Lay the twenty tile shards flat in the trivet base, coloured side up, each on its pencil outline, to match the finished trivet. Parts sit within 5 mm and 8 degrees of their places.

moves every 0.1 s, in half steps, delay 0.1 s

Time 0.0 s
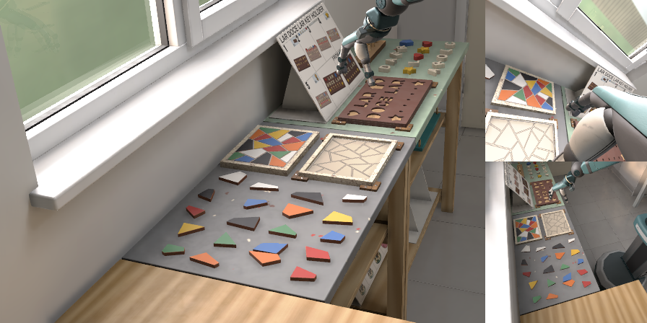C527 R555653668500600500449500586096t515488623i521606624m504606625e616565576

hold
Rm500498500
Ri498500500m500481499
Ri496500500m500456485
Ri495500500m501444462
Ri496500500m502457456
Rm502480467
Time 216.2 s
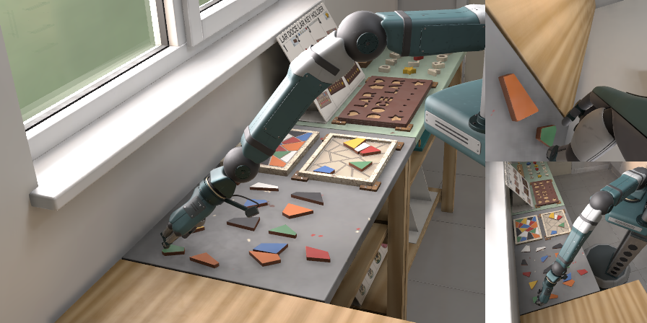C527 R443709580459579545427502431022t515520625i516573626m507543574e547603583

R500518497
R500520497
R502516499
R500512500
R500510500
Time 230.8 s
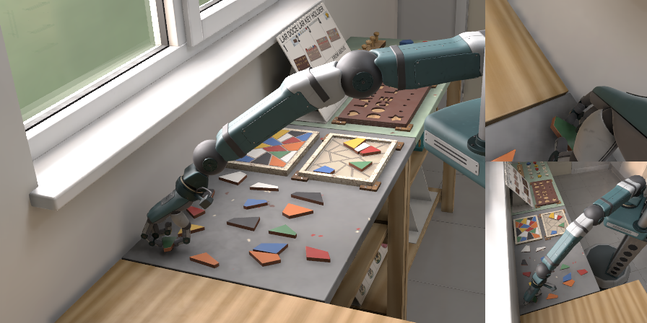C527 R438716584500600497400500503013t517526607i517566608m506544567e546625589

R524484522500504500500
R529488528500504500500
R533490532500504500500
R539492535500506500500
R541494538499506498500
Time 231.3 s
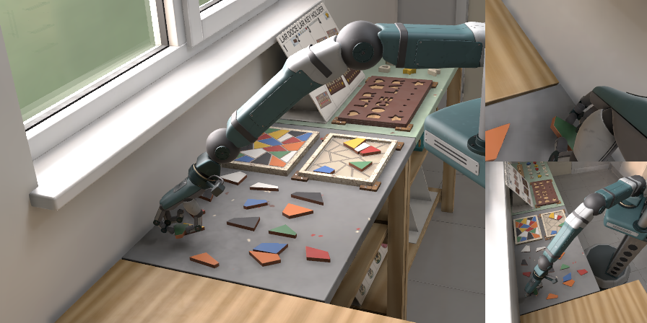C527 R445712591499600497400499507013t517526607i517566608m506544567e547611592

R544496541500506497500
R546496544502506499500
R549496545500508500500
R548498546500508500500
R546498544499508498500
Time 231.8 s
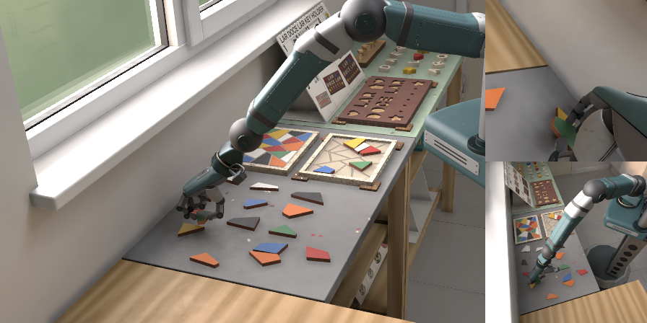C527 R458711602499600497401499514013t517527607i517566608m506544567e550598597

R546498544500508497500
R548498546502508499500
R549498547500508500500
R549500547500510500500
R548500546499510498500
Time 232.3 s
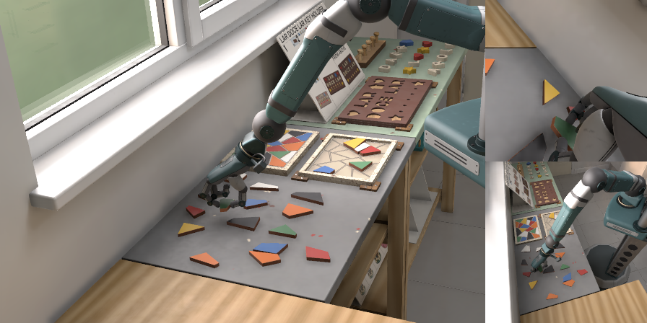C527 R471711614499600497402499522013t517527607i517566608m506544567e554590603

R548500546500510497500
R548498549502510499500
R548500546500510500500
R548500546500510500500
R548500546500510500500
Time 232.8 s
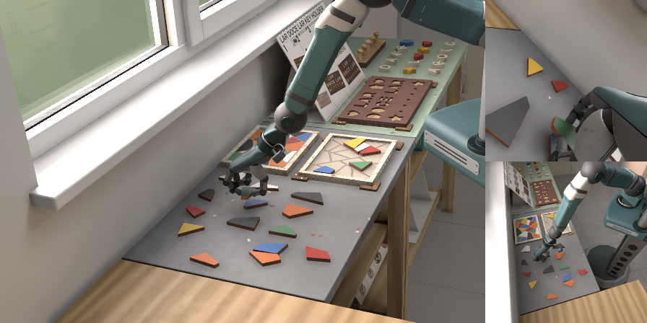C527 R484711626499600497405500531013t517527607i517566608m506544567e558584609

R548498546500510500500
R549500547499512498500
R549500547499512498500
R549500547502510499500
R549500547502510499500
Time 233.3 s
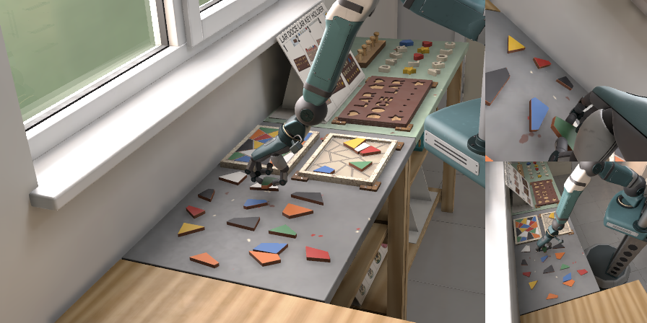C527 R497710639499600497409500541013t517527607i517566608m506544567e562580616

R551502546500512500500i501496498m500501499
R549500547500514500500
R549500547500514500500
R549500547500512500500
R546502544502512499500
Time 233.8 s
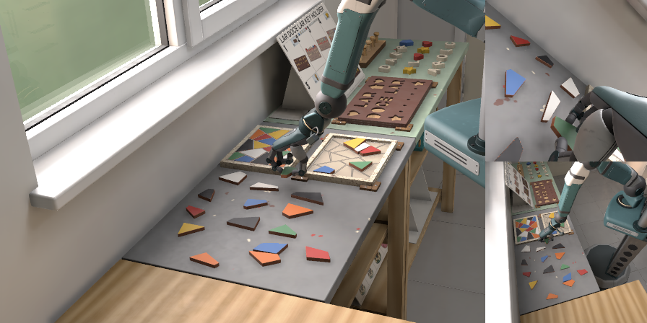C527 R510711651498600497414500552013t517527607i518566608m506544566e568578623

R545502540500512497500
R541500538500512500500
R539500535500510500500
R533502532502508499500
R529504530500508500500
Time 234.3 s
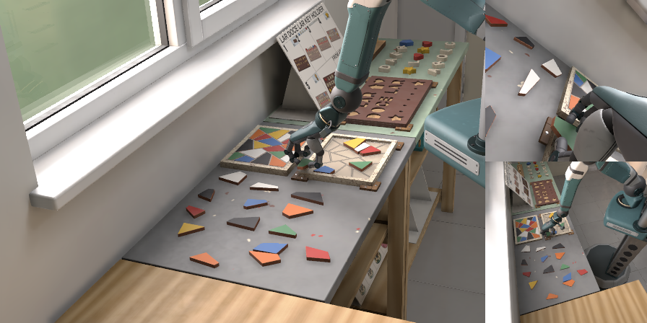C527 R521711661498600498420500560013t517527607i518566608m506545566e572576630

R527506525500508500500
R521506519500506500500
R515510514
R508512509502502499500
hold
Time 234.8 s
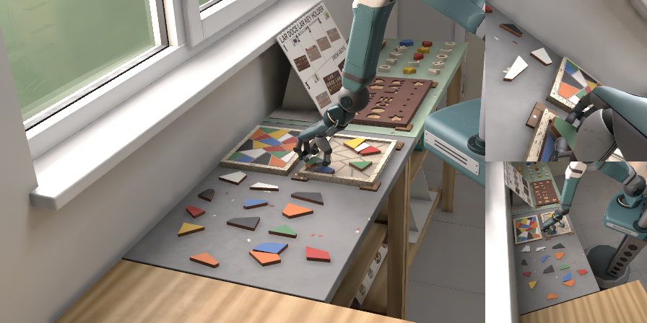C527 R526713666498600498423500564013t517527607i518566608m506545566e574577634

hold
R500500500500500500500
R500500500
hold
R500502500501500502500
R500506500504498502500
R502506499
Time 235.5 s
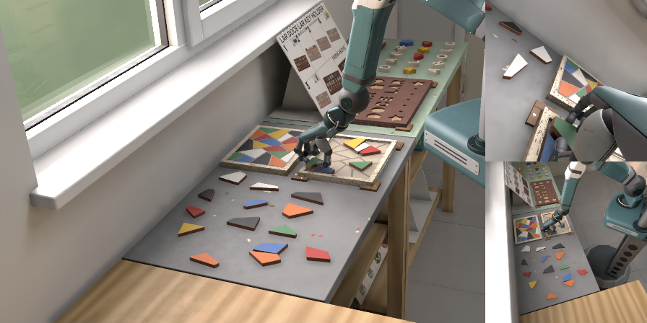C527 R526714666498600498423500564013t517527607i518566608m506545566e574578634

R502504499
R500502500
hold
hold
hold
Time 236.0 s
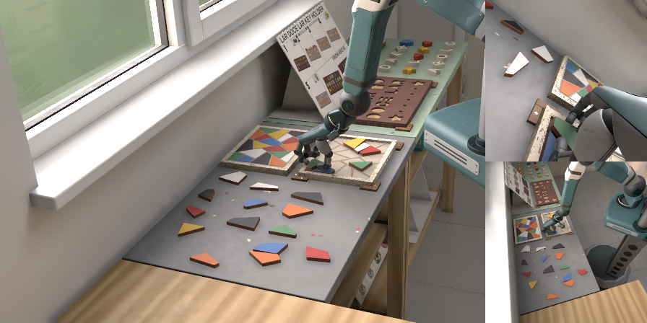C527 R526715666498600500423499564013t517527607i518566608m506545566e574579635

Rt500501499i500498499
Rt500501500i500499500
Rt500498500i500502500
Rt500495500i500504500
Rt498492500i499510500m500500502
Rt499493500i499508500m500499505
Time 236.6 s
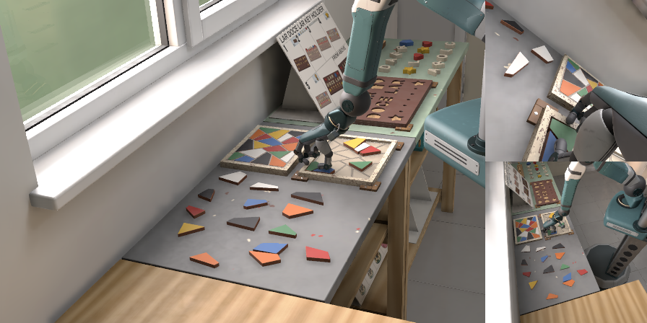C527 R526715666498600500423499564018t517524607i518569608m506545566e574579635

Rt499496500m500500506
Rm500500505
Rm500500504
hold
R500496500
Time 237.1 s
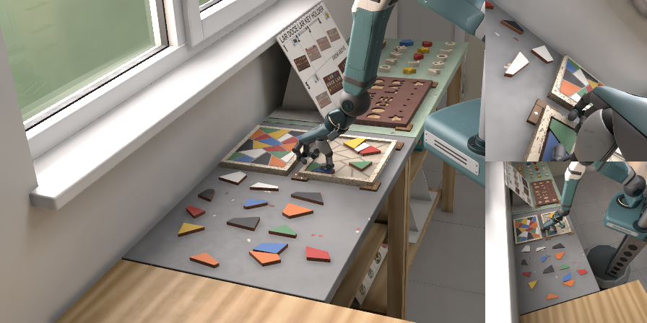C527 R526715666498600500423499564026t516518607i517576608m506544573e574579635

R500490500
R500482500
R500476500
R500474500
R500474500
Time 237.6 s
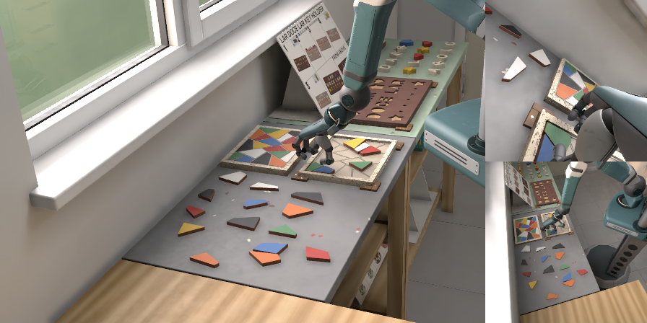C527 R526711666498600500423498564026t516518607i517576608m506544574e575576633

R500480500
R500488500
R500494500
hold
hold
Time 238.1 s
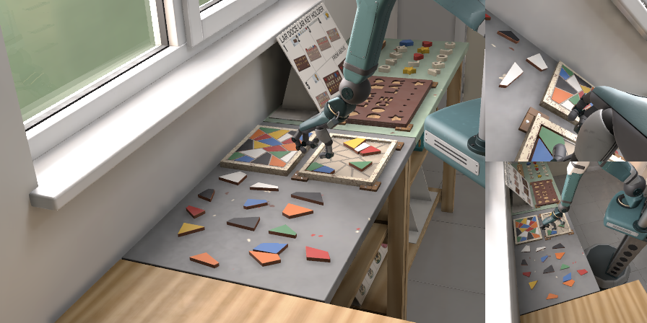C527 R526707666498600500423499564026t516518607i517576608m506544574e577573632

hold
Rt500500501i499501502
Rt501496508i498507510
Rt503486515i498518516
Rt498476516i499524514
Rt499475509i501518507
hold
Rt499493499i501505499
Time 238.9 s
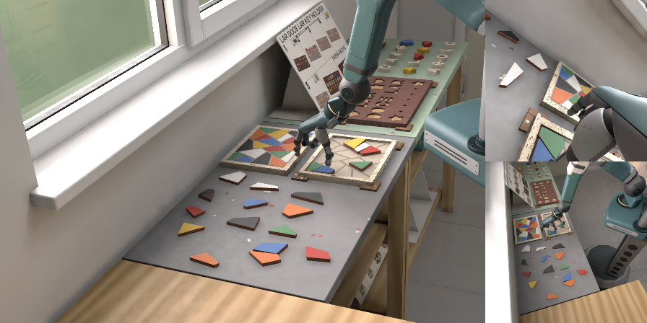C527 R526707666498600500423499564061t516496624i514601625m506544574e577573632

Rt499497499
Ri500503499
hold
Rt500499500
hold
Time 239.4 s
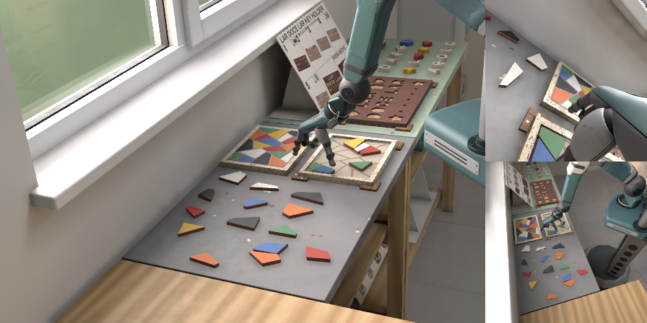C527 R526707666498600500423499564071t515488623i515605624m506544574e577573632

hold
R491494492500498500500t500513502i500493502
R480488483498498501500t500512502i500489502
R467488471497500505500t500512501i500489501
R453492461495502510500t500510500i500488500
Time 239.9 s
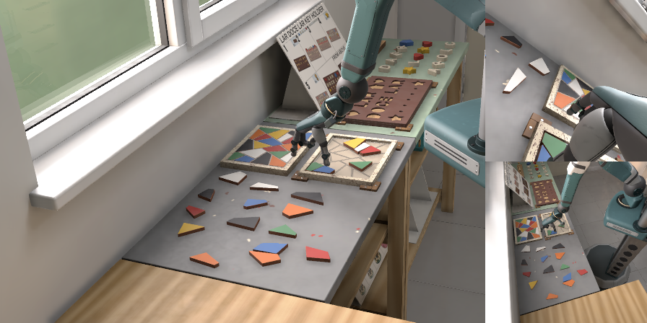C527 R523705663497600499422498563057t515498625i515597626m506544574e577572630

R440494452491502514500t500509499i500490499
R432496443489504515500t500510500i500489500
R428498438486506517500t500511500i500488500
R427502437486506517500t500511500i500488500
R425502435486506517500t500509500i500495500
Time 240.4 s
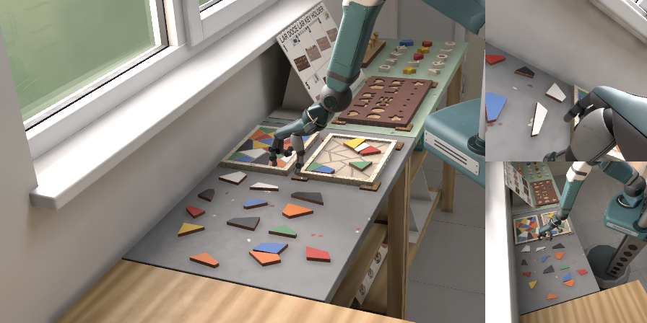C527 R506704649483598489425495566034t515513625i515580625m506544574e570574623

R424502434484506519500t500501500i500496500
R424500434483506517500t500502500
R425502435482506516500i500497500
R425502435482506516500t501512498i501488498m500500498
R425504438482506516500t500505499i500496499m499500500
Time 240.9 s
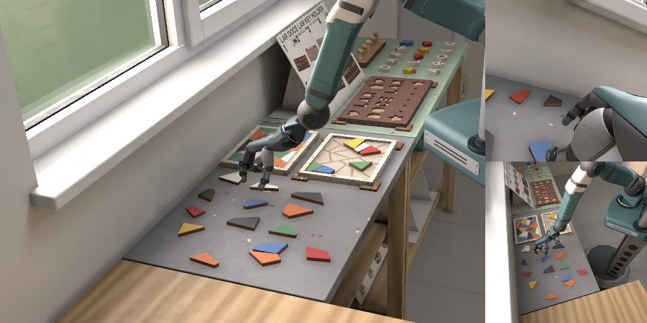C527 R484705632468591476430494571025t515519625i515573625m506544574e562580615

R425504438482506516500t500499500i500502500m500500501
R427504437481506514500t499495501
R428506438479506513500i499504501
R429510440479506513500t500499500
R437514446484504512500
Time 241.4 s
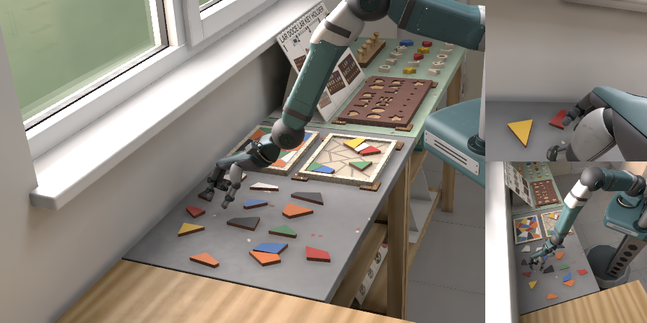C527 R463706614455581462434499576023t515520625i515573625m506544575e554590606

R451518458487502509500
R471524475
R487528488
R496518498
hold
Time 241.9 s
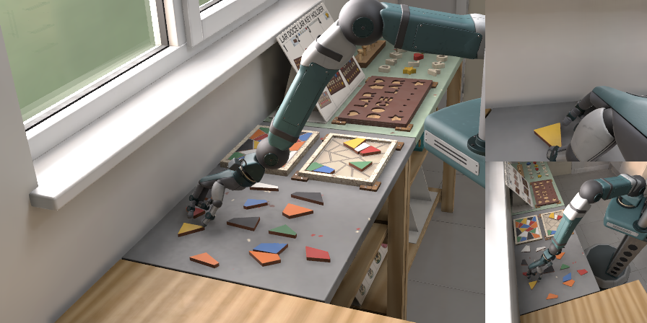C527 R454712606451575456435502576023t515520624i515573625m506544575e550601601

R501500502
hold
hold
R500502500
R500506503
R500510503
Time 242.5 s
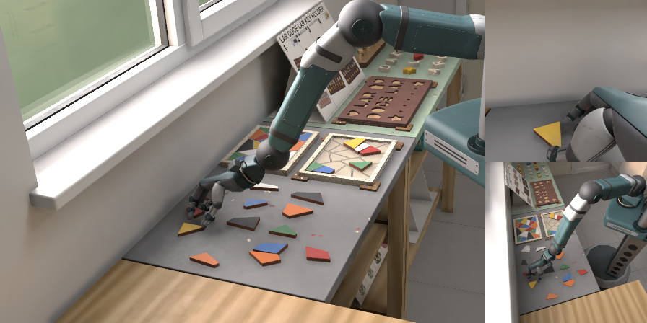C527 R453712606451575456436502576023t515520624i515573625m506544575e549602601

R500512500
R500510500
R500506500
R498502501505496496500
R497498500509492489500
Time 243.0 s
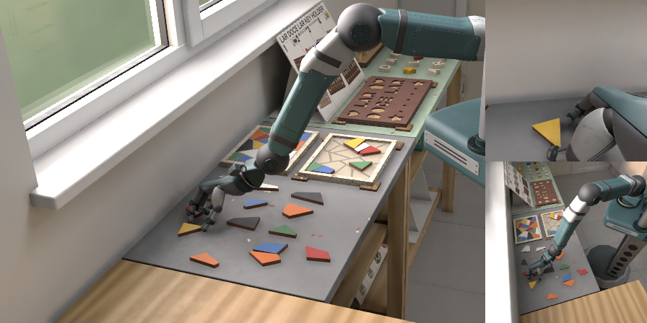C527 R453715606451576457435502576023t515520624i515573625m506544575e549604602

R493496501512488487500
R491496502517484486500
R491496502518482484500
R490496501518480484500
R490498501518480484500
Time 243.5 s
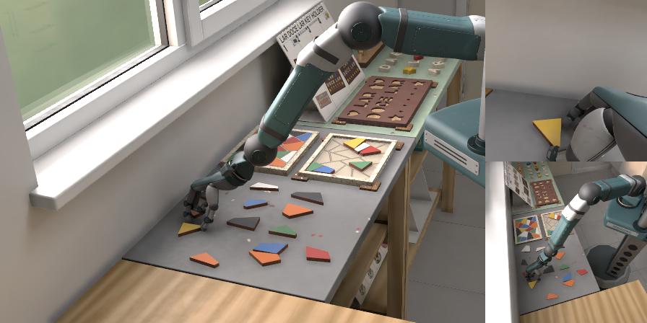C527 R452715607467587462426501567023t515520624i515573625m506544575e549604602

R490498501517480486500
R487498501518478487500
R487500501519476489500
R490500501518476490500
R489498499516478491500
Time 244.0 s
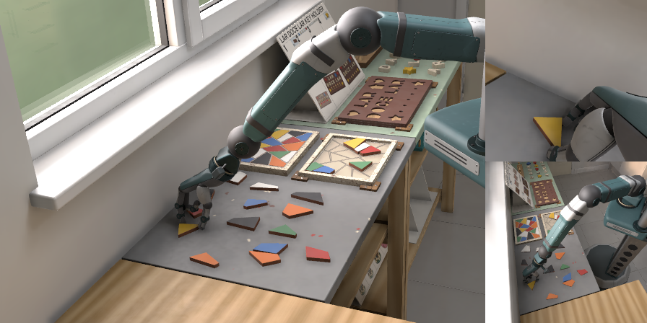C527 R449715607486595474413501550023t515520624i515573625m506544575e548606601

R489498499518476493500
R490498498519476494500
R489498496517476496500
R489500496517476496500
R490500495517474496500
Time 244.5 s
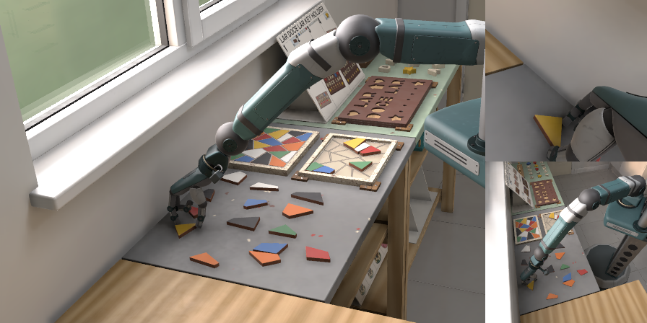C527 R447715607496599488404500529023t515520624i515573625m506544575e548610600

R490500495519474497500
R490500495517474498500
R489500494517476498500
R489500494517476498500
R492498494518474500500
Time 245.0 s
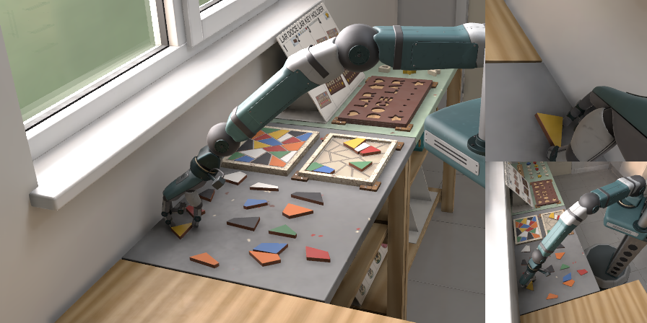C527 R444715607500600504400500505023t515520624i515573625m506544575e547614599

R493500492518474500500
R493500492518474500500
R491500492517476501500
R492498491517476504500
R493498492518476506500
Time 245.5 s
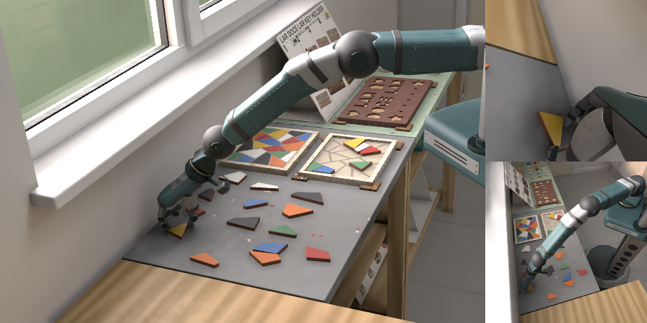C527 R442715605497598521402501481023t515520624i515573625m506544575e546617597

R495500491518476506500
R495502491518476506500
R495500491519476507500
R498500491519478507500
R498500491517480507500
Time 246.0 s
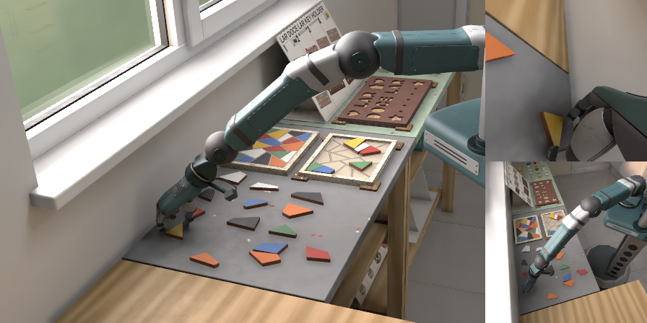C527 R440715604485592536409501459023t515520624i515573625m506544575e546617595

R496500493512486505500
R498500494508490503500
hold
R500500500501500502500
hold
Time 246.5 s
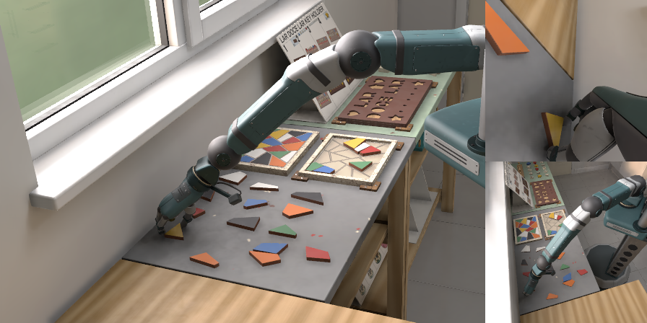C527 R439715602478588542413502451023t515520624i515573625m506544575e546616594

hold
R500494500500500500500
R500490500
R502486499
R503486500
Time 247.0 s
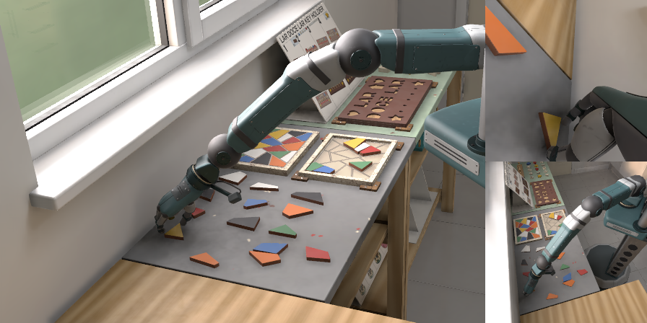C527 R439714602477588542413501451023t515520624i515573625m506544575e546615594

R500488500495506497500
R497494500489512494500
R497496500483518493500
R497496500479522491500
R496496498479524491500
